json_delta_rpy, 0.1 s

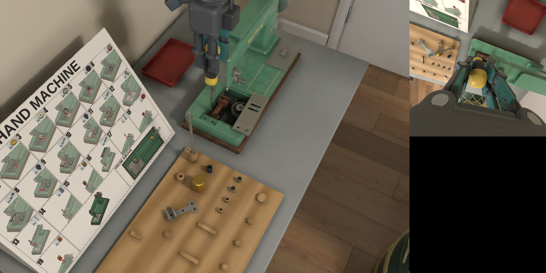R 901 10 230, 0 0 -100, -18 -98 0, 28. Base. Camera 727 605 840, 17 -54 -82, -96 -29 -1

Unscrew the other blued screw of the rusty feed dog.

{"arm": {"position": {"x": 0.2, "y": 0.0, "z": 0.3}, "rotation": {"roll": 0.1, "pitch": -0.3, "yaw": 11.0}, "grip": 0.00}}
